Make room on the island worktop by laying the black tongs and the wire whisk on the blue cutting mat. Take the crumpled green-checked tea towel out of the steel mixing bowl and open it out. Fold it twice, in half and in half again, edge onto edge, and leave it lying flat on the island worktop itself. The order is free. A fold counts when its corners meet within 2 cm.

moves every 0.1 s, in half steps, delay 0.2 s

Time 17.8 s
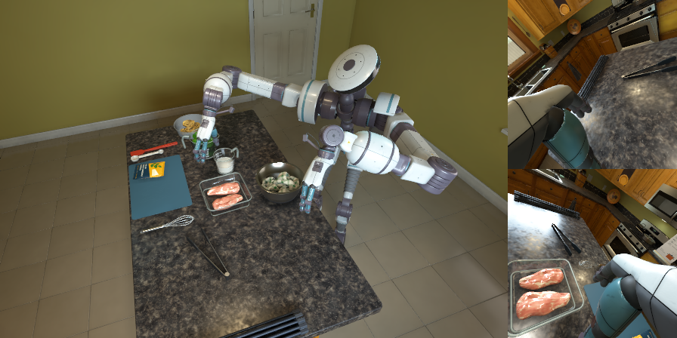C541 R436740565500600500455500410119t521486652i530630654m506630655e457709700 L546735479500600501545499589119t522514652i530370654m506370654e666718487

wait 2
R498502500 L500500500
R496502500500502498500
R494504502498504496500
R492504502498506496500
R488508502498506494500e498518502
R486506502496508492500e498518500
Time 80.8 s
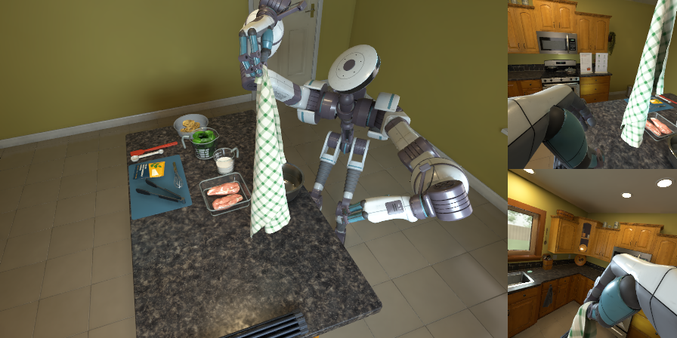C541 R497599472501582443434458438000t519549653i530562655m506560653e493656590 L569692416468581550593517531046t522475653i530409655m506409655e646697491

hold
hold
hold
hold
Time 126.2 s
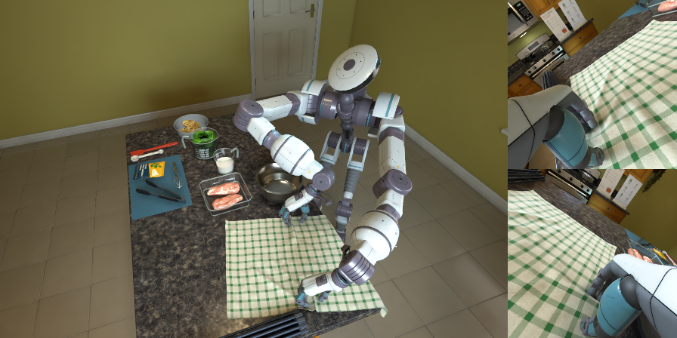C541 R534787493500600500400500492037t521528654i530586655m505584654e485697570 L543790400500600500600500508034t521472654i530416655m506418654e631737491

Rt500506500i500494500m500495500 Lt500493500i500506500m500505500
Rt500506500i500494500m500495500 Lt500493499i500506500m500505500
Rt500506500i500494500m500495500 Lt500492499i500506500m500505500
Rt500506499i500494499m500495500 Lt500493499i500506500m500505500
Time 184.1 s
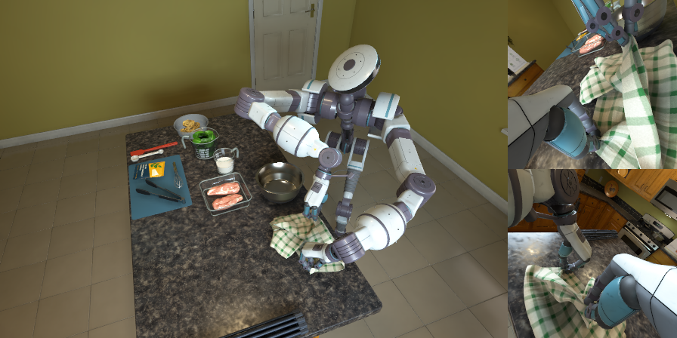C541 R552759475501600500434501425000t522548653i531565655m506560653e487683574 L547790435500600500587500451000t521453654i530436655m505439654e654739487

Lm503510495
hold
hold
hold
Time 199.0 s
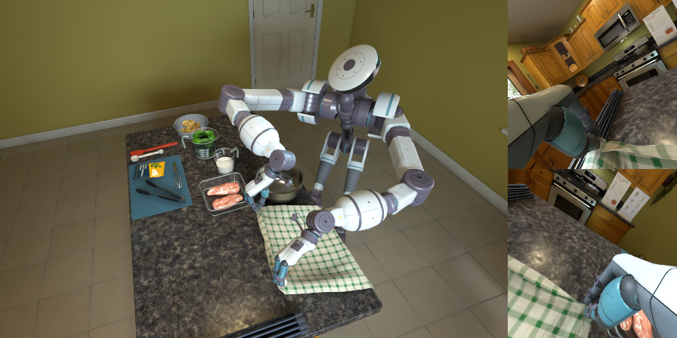C541 R488768495500600501402500480000t522548653i531565655m506560653e463694601 L507769406466586462557551564000t521453654i531437655m505440654e648738488

R434544486e484540510 L432548486490500508500e428544520
R436536488e488528510 L436538486e424526522
R436528488 L436526488e418512524
R436522486 L436524488e414508528
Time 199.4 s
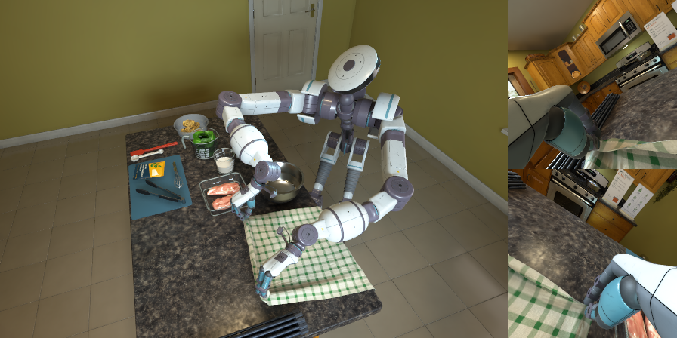C541 R474778492500600501402500480000t522548653i531565655m506560653e460702603 L493780403462582457555557561000t521452654i531437655m505440654e632746492

R438520486 L436522486e410504532
R446516488 L446518486e418498532
R458512490 L458512490e434498530
R478504494 L478504494e462500520
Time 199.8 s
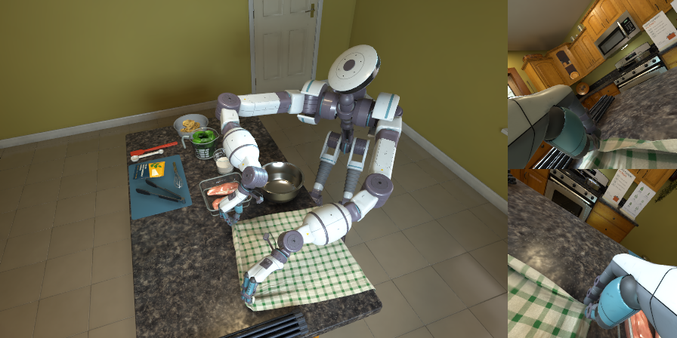C541 R461783489500600501402500480000t522548653i531565655m506560653e459706604 L480785400462582457554557561000t521452654i531437655m505440654e614746498

Le486504508
L502498498498498502500
hold
R500500500 L500502500498500500500
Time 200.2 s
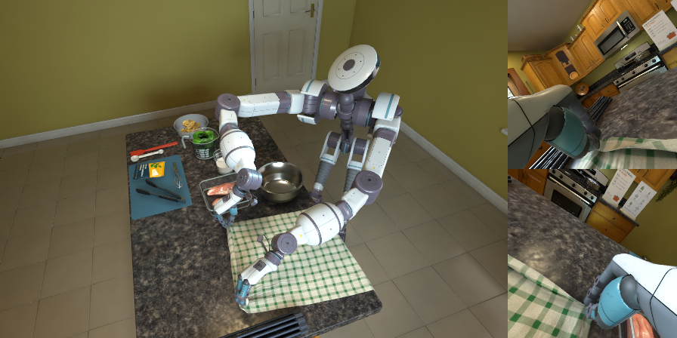C541 R458783489500600500402500480000t522548653i531565655m506560653e459706604 L477785400461581457554558561000t521452654i531437655m505440654e609747500

hold
L500500498
hold
hold
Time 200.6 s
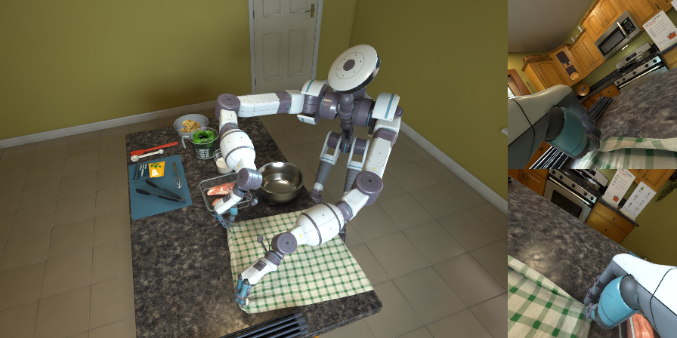C541 R458783489500600500402500480000t522548653i531565655m506560653e459706604 L477785400461581456554559561000t521452654i531437655m505440654e609747500

hold
hold
hold
L500500500
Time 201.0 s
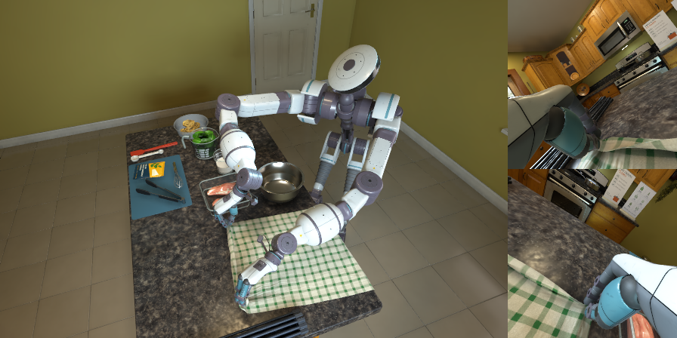C541 R458783489500600500402500480000t522548653i531565655m506560653e459706604 L477785400461581456554559561000t521452654i531437655m505440654e609747500

hold
hold
hold
hold
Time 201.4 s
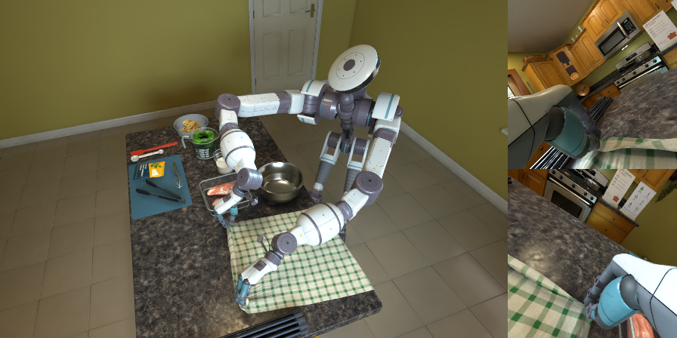C541 R458783489500600500402500480000t522548653i531565655m506560653e459706604 L477785400461581456554559561000t521452654i531437655m505440654e609747500

hold
hold
hold
hold
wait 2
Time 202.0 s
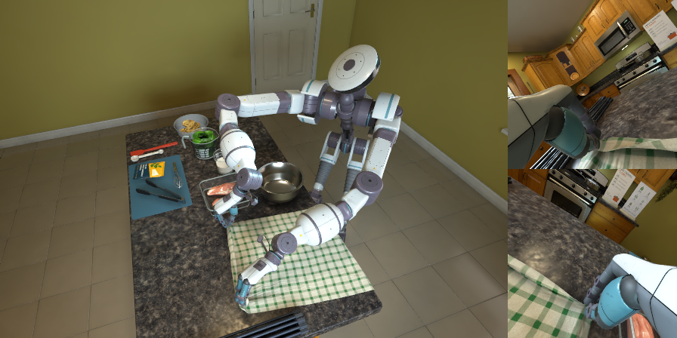C541 R458783489500600500402500480000t522548653i531565655m506560653e459706604 L477785400461581456554559561000t521452654i531437655m505440654e609747500

hold
Rt504529487i498480490m501495496 Lt504469486i497521490m502505495
Rt501508496i499501499m500509500 Lt502491495i499501498m501491499
Rt500488500i500517501m500518501 Lt500512499i499482499m500479501
Rt500481501i500519499m500522501 Lt500518500i498479499m500484500
Rt500479502i500519499m500519501 Lt500521502i498479500m500482501
Rt500490501i500508499m500509501 Lt500510501i499491500m500491500
